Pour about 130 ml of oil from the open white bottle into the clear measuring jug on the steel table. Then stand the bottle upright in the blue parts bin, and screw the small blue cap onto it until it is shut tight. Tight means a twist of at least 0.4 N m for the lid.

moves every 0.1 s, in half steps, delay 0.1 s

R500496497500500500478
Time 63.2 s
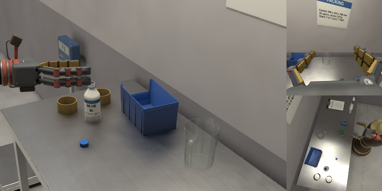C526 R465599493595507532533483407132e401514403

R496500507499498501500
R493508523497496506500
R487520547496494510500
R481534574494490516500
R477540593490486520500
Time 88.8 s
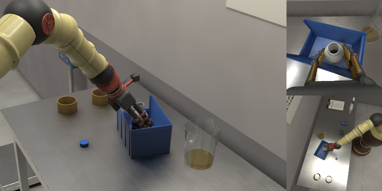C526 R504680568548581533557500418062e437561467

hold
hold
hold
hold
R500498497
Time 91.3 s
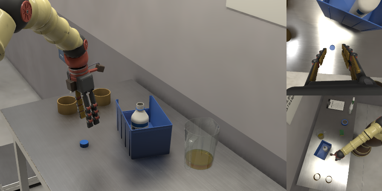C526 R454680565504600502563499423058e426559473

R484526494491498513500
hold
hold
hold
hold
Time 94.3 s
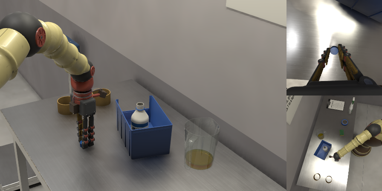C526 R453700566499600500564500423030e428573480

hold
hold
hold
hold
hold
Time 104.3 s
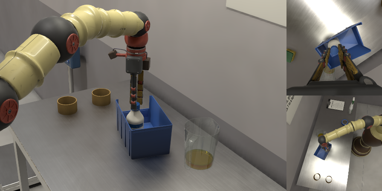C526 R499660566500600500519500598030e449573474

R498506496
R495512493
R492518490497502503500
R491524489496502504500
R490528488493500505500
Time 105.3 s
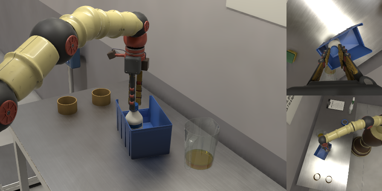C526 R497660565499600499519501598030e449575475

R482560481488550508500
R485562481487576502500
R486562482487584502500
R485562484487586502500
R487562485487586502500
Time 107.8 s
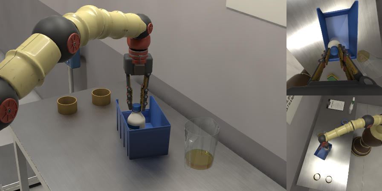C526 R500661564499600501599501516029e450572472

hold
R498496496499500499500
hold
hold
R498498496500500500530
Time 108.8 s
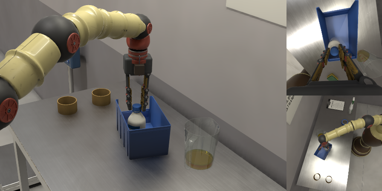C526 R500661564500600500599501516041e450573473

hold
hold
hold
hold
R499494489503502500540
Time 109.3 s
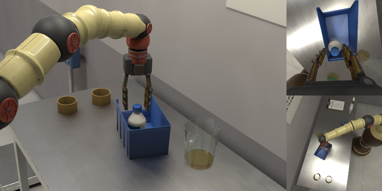C526 R500661564500600500599500516060e450572473

R500490479507506498540
R501488460513512498540
R502490442521518498540
R501496431527522497540
R497504429530524497540
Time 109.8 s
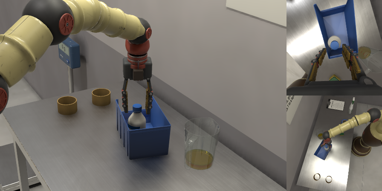C526 R501660554502599514600497504067e447554459

R491518435528524499537
R490528442527522497500
R492542455527522497500
R494556465528524499500
R496570475528524499500
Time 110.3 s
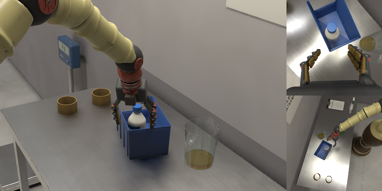C526 R499670541510592538598497482104e444543446

R499578489527522497500
R506570500520518496500
R512550514513512498500
R514522523508506500500
R514506523
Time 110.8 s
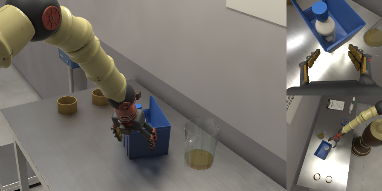C526 R501686544517585550595500468104e446552447

R514498523
R514494526
R514496535501496499500
R516496547501494499500
R518496557503492500500
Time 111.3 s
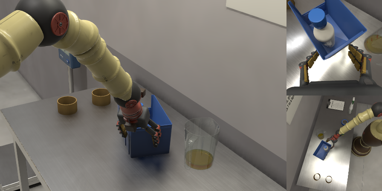C526 R506686554516585551596500471104e449556453

R518496560503492500500
R518496557503492500500
R517494556504492498500
R518494557504490498500
R517494559504490498500
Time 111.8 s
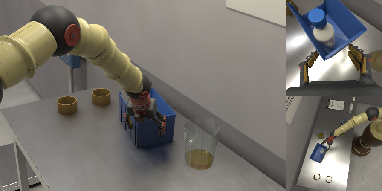C526 R510686568512584553598500478104e453565460

R518494557503492500500
R517496556503492500500
R516496550504492498500
R513496542504494498500
R510494531
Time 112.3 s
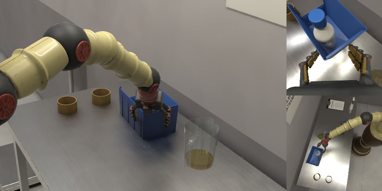C526 R515686582508583555599500486104e457576467

R507494520501498499500
R503494508
hold
hold
hold
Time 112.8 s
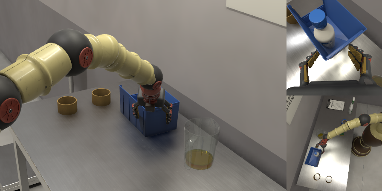C526 R516685585508583555599499486104e458579469

R494492483
R486484468
R478464447
R473446432
R471428431
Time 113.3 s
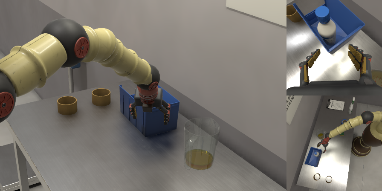C526 R512680576509583556599499486104e455567462

R475420439
R476418449
R480426454
R486442465
R492460476
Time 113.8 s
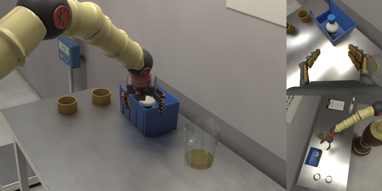C526 R506661564509582556599499486104e448550451

R495480487
hold
hold
hold
hold
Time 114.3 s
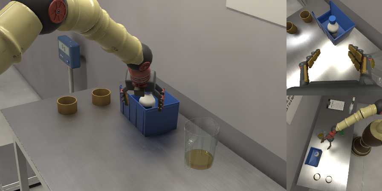C526 R506659563508583555599499486104e448548450

hold
hold
hold
hold
hold
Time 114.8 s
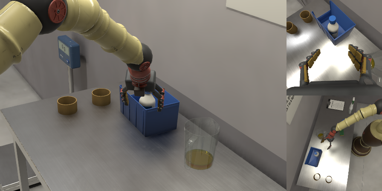C526 R506659562508583555599499486104e448548449

hold
hold
hold
hold
hold
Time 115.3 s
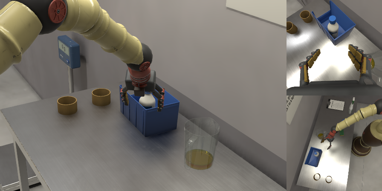C526 R506659562508583555599499486104e448548449

hold
hold
hold
hold
hold
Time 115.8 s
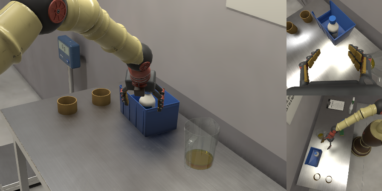C526 R506659562508583555599499486104e448548449

done
